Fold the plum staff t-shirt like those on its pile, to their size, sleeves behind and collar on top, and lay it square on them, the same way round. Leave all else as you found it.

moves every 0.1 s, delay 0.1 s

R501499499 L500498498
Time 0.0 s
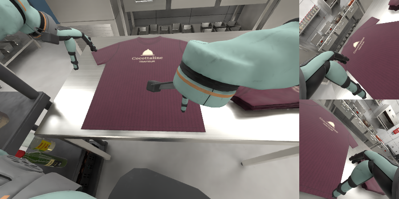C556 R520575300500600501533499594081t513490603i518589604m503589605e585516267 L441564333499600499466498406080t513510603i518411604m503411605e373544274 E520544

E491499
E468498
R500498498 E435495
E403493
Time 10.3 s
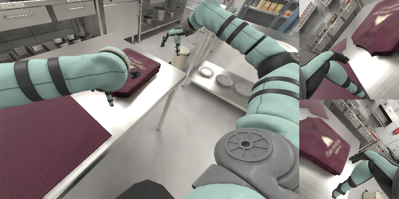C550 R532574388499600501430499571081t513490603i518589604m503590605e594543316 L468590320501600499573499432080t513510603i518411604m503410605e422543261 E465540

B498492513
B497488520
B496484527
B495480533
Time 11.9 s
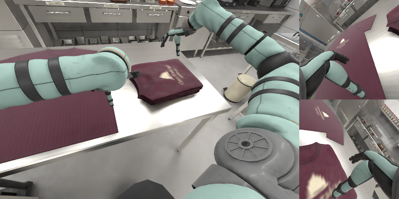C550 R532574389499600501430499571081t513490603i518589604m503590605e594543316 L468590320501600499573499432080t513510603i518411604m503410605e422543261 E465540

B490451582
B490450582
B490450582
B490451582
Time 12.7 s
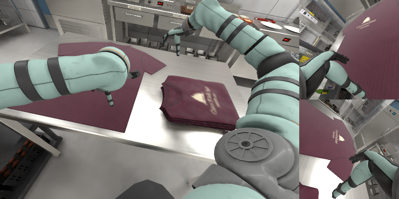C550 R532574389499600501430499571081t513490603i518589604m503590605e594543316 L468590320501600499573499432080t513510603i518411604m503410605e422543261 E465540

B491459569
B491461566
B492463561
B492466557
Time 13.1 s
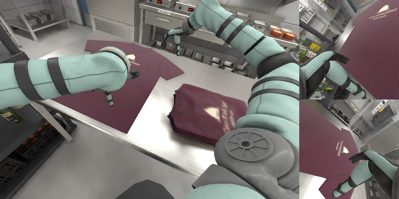C550 R532574388499600501430499571081t513490603i518589604m503590605e594543316 L468590320501600499573499432080t513510603i518411604m503410605e422543261 E465540

B493469552
B494472546
B494476540
B495480534
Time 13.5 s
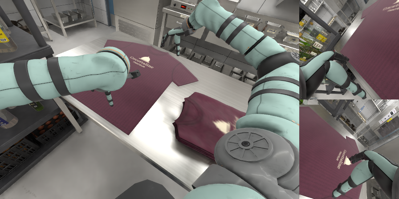C550 R532574388499600501430499571081t513490603i518589604m503590605e594543316 L468590320501600499573499432080t513510603i518411604m503410605e422543261 E465540

B496484528
B497487521
B497491515
B498496508
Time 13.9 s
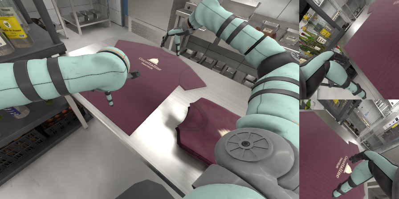C550 R532574388499600501430499571081t513490603i518589604m503590605e594543316 L468590319501600499573499432080t513510603i518411604m503410605e422543261 E465540

L500498498
hold
hold
hold
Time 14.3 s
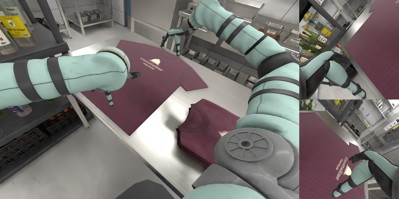C550 R532574388499600501430499571081t513490603i518589604m503590605e594543316 L468590320501600499573499432080t513510603i518411604m503410605e422543261 E465540

hold
hold
hold
hold
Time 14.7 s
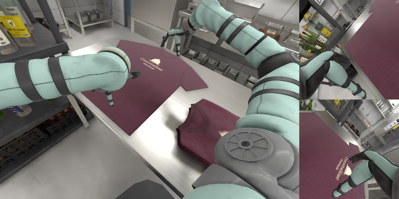C550 R532574388499600501430499571081t513490603i518589604m503590605e594543316 L468590320500600499573499432080t513510603i518411604m503411605e422543261 E465540

L504505498t500499500i500501500
L509511497500499500500t500492502i500505501m500503500
L511515496t500498501i500501501m500502500
L511517496t500495501i500505501m500507500
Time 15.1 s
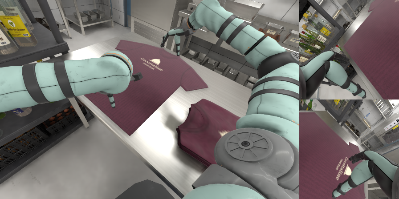C550 R532574388499600501430499571081t513490603i518589604m503590605e594543316 L470593319501600498573499432080t513508604i518413605m503411605e424544262 E465540

L510520497501499500500t500495500i500506500m500505500
L510522497t500492500i500509500m500507500
L507523498500498500500t500491500m500510500
L505523499t500496500i500505500m500507500e508521502
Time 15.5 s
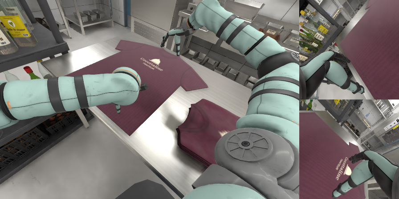C550 R532574388499600501430499571081t513490603i518589604m503590605e594543316 L475602319500600499574499433069t513501605i518421605m503418605e428549263 E465540

L503522498t500496500i500505500m500505500
L501520498t500497500i500503500m500501500
L500517498t500485499i500509500m500505499
L499514498t499500500i500501500m500501500
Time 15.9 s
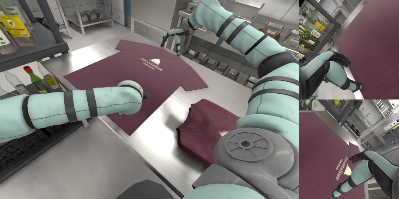C550 R532574388499600501430499571081t513490603i518589604m503590605e594543316 L476613318500600499575499434057t513495605i518427605m504425605e430557264 E465540

L499507498t500488499i500509500m500506500
Lt500505500i500497500m500500501
hold
L500498499
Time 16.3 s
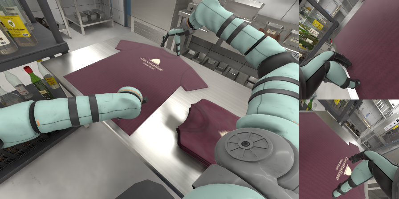C550 R532574388499600501430499571081t513490603i518589604m503590605e594543316 L476617318500600499575499434043t513487604i518433605m504429605e430559263 E465540

hold
L500500498
L500501498
L500502499
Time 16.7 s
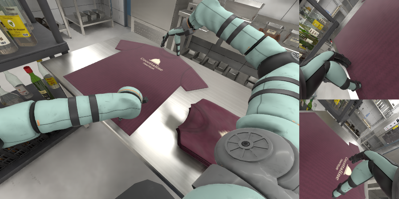C550 R532574388499600501430499571081t513490603i518589604m503590605e594543316 L476617318500600499575499434052t513493605i518428605m504428606e430560263 E465540

L499502499
L500501498
L500501498
L500502499
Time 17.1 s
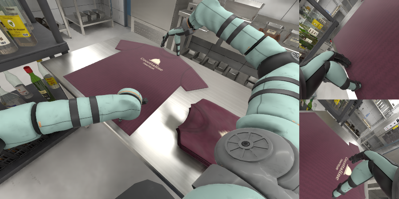C550 R532574388499600501430499571081t513490603i518589604m503590605e594543316 L476619318500600499575499434052t513493605i518428605m504428606e430560263 E465540

L500502499
L500502498
L500498499
L500498499
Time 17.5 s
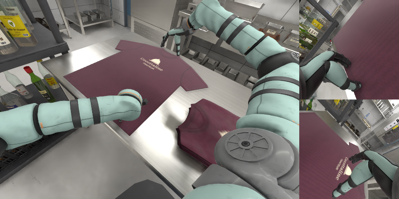C550 R532574388499600501430499571081t513490603i518589604m503590605e594543316 L476620319500600499575499434053t513493605i518428605m504428605e431561264 E465540

hold
Lm500500499
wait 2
L499499498
hold
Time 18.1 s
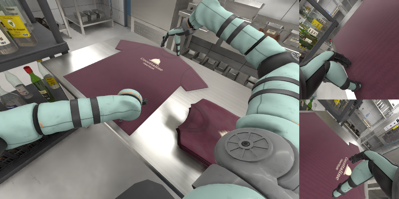C550 R532574388499600501430499571081t513490603i518589604m503590605e594543316 L476619319500600499575499434053t513493605i518428605m504428605e431561263 E465540

L500500498m500500501
hold
L500500498
L500501498
hold
L500501498500499499500i500501500m500501500
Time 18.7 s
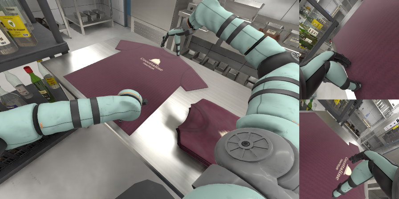C550 R532574388499600501430499571081t513490603i518589604m503590605e594543316 L476620319500600499575499434053t513493604i518428605m504428605e430561263 E465540

hold
Lt500498500
Lt501487499i500509500m500504500
Lt501476496i500516498m500508499
Lt502472494i500519497m500511498
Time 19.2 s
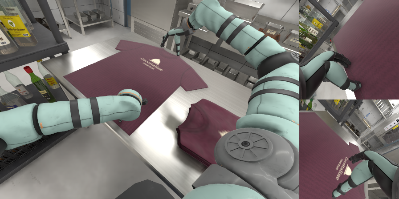C550 R532574388499600501430499571081t513490603i518589604m503590605e594543316 L476620319501600499576499435049t513491604i518429605m504428605e430561263 E465540

Lt502474492i499519496m500512498
Lt501490497i500510498
L500500498t499501502i500503500m500505501
Lt499506504i500500501
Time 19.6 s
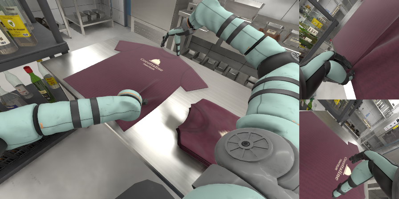C550 R532574388499600501430499571081t513490603i518589604m503590605e594543316 L476620318501600499576499435006t515463599i517448603m504442603e431561263 E465540

L500500499t499507503i500499501
L500501499t499505502i500499501m500501501
Lt499504501
Lt499505501i500498501m500500501
Lt500505501i500497501m500499501
Lt500509502i500493502m500495502
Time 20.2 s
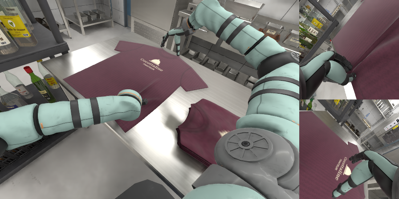C550 R532574388499600501430499571081t513490603i518589604m503590605e594543316 L476620319501600499576499435011t513471602i517448604m504445604e431561264 E465540

Lt500512502i500489502m500492502
Lt500512501i500489501m500491501
L499501498t500512501i500490501m500492501
Lt500510500i501491500m500493500
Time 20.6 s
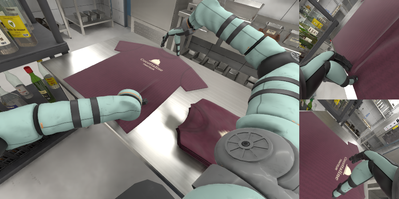C550 R532574389499600501430499571081t513490603i518589604m503590605e594543316 L476620319501600499576499435026t513479604i517441605m504440605e430561264 E465540

hold
Lt500502500i501496500
Lt500494500i500502500m500500501
Lt501480497i499512499m500506500
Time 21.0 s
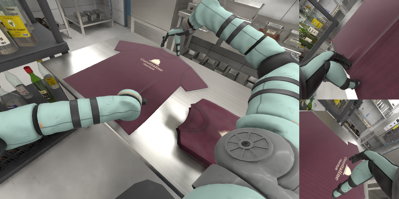C550 R532574388499600501430499571081t513490603i518589604m503590605e594543316 L476620319501600499576499435041t513488604i518434605m504434604e430561263 E465540

Lt503468491i499520496m500510498
L500501499t503467487i499522494m500512497
Lt503477489i500517494m500511497
Lt501492497i500509497m500506499
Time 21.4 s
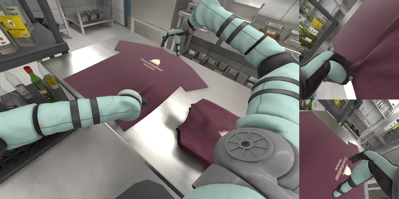C550 R532574388499600501430499571081t513490603i518589604m503590605e594543316 L476620319501600499576499435003t515462598i517449603m504444603e431561263 E465540

L500500498t500499501i500506499m500502501
Lt499502502i500503500m500501501
Lt499504503i500502500m500500501
L500501498t499505503i500500501m500500501
Lt499505502i500499501
Lt499508502i500497501m500498501
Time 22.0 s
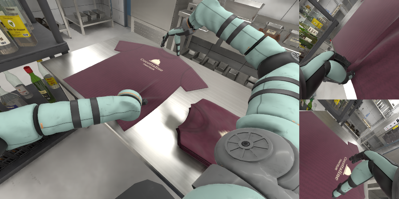C550 R532574388499600501430499571081t513490603i518589604m503590605e594543316 L476620319501600499576499435004t514465601i518450603m504447603e430561263 E465540

Lt499510502i500494501m500497501
Lt499510502
Lt499510503i500494502m500497502
L499501499t500507502i500495502
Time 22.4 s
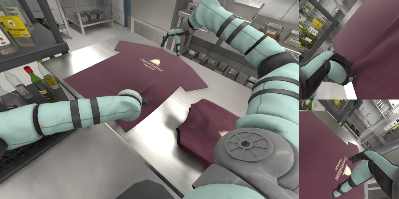C550 R532574388499600501430499571081t513490603i518589604m503590605e594543316 L476620319501600499576499435012t513471603i518447604m504446604e430561264 E465540

Lt500502501i500497501m500499501
Lt501491498i500505499m500503499
Lt502483495i500510497m500505498
L500501498t502483494i500510496m500505498
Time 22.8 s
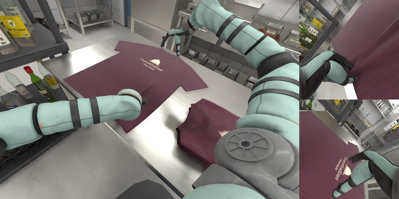C550 R532574389499600501430499571081t513490603i518589604m503590605e594543316 L476620319501600499576499435015t512473604i518446605m504445605e430561264 E465540

L500500498t503479490i499513494m500508497
Lt502481490i499513495m500508498
L500500498t503478488i499515494m500508497
Lt503477487i500517493m500508497
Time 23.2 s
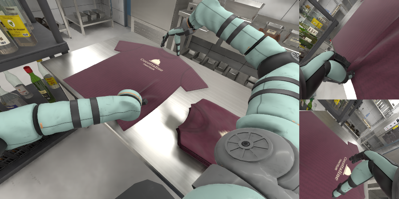C550 R532574388499600501430499571081t513490603i518589604m503590605e594543316 L476620318501600499576499435000t514463601i517451603m503450603e430561263 E465540

L499501498t504476486i500518492m501509497
hold
hold
L500501499t503477487i500518492
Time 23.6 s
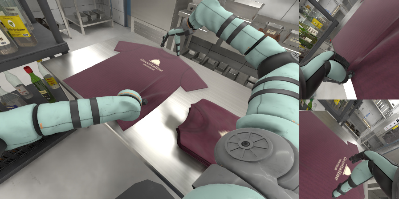C550 R532574388499600501430499571081t513490603i518589604m503590605e594543316 L476620319501600499576499435000t513463601i517451604m504451604e430561263 E465540

Lt503475486i499519491m500509496
hold
Lt503474485
Lt503474485i498520491
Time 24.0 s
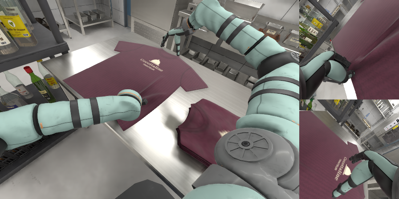C550 R532574389499600501430499571081t513490603i518589604m503590605e594543316 L476620319501600499576499435000t514463602i518451604m505452604e430561264 E465540

hold
Lm499510496
hold
Lt503473484
Li498521490
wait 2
